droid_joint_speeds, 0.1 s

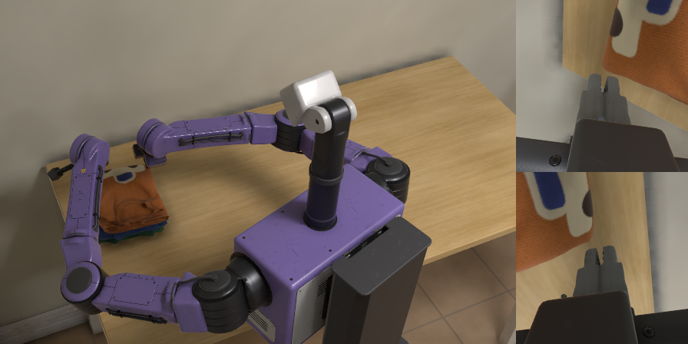R joints 85 2 99 70 -97 -115 32, 635 21 130, 56 -22 -80, 75 -28 60, 5. L joints 72 38 118 83 -95 -82 -47, 693 170 131, 56 -21 -80, -75 28 -60, 4. Torso joints 669. Base. Camera -578 780 1466, 51 -49 -70, -67 -74 3

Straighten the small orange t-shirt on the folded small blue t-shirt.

[-0.01, -0.14, -0.15, -0.32, -0.26, 0.31, -0.21, 1.00, -0.07, -0.10, -0.06, -0.11, -0.24, 0.31, -0.06, 1.00, 0.000, 0.000, 0.000, 0.00]
